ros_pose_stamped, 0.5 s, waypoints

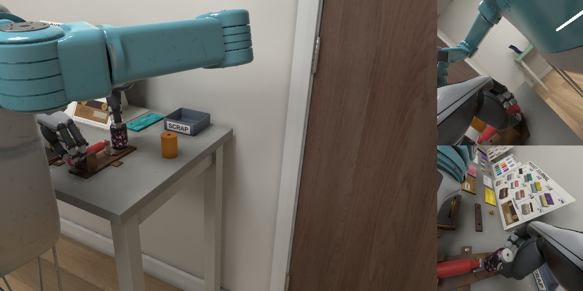R 457 1 891, -1 0 -100, 68 73 0, 35, tips 16 22 124, 24 72 125, 6 72 125. L 305 6 850, 0 -40 -92, 1 92 -40, 18, tips 15 -31 124, 24 -63 126, 6 -64 125. Base. Camera -216 -665 1277, 78 43 -45, 49 -87 1
right_pose: {position: {x: 0.4566, y: 0.0013, z: 0.8910}, orientation: {x: -0.365, y: -0.931, z: 0.002, w: 0.003}}
right_gripper: {position: 0.0347}
right_thumb: {thumb_x: 0.0155, thumb_y: 0.0219, thumb_z: 0.1242}
right_index: {index_x: 0.0239, index_y: 0.0717, index_z: 0.1250}
right_middle: {middle_x: 0.0064, middle_y: 0.0715, middle_z: 0.1252}
left_pose: {position: {x: 0.3048, y: 0.0055, z: 0.8499}, orientation: {x: 0.004, y: 0.979, z: -0.202, w: 0.000}}
left_gripper: {position: 0.0179}
left_thumb: {thumb_x: 0.0152, thumb_y: -0.0305, thumb_z: 0.1240}
left_index: {index_x: 0.0240, index_y: -0.0630, index_z: 0.1257}
left_middle: {middle_x: 0.0062, middle_y: -0.0639, middle_z: 0.1254}
base: {forward: 0.0000, left: 0.0000, turn_left: 0.000}

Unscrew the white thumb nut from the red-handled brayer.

right_pose: {position: {x: 0.4579, y: 0.0026, z: 0.8916}, orientation: {x: -0.780, y: -0.625, z: -0.001, w: 0.003}}
right_gripper: {position: 0.0284}
right_thumb: {thumb_x: 0.0155, thumb_y: 0.0269, thumb_z: 0.1242}
right_index: {index_x: 0.0239, index_y: 0.0677, index_z: 0.1250}
right_middle: {middle_x: 0.0064, middle_y: 0.0665, middle_z: 0.1252}
left_pose: {position: {x: 0.3049, y: 0.0057, z: 0.8497}, orientation: {x: 0.005, y: 0.979, z: -0.202, w: 0.000}}
left_gripper: {position: 0.0026}
left_thumb: {thumb_x: 0.0161, thumb_y: -0.0394, thumb_z: 0.1220}
left_index: {index_x: 0.0230, index_y: -0.0549, index_z: 0.1227}
left_middle: {middle_x: 0.0061, middle_y: -0.0616, middle_z: 0.1245}
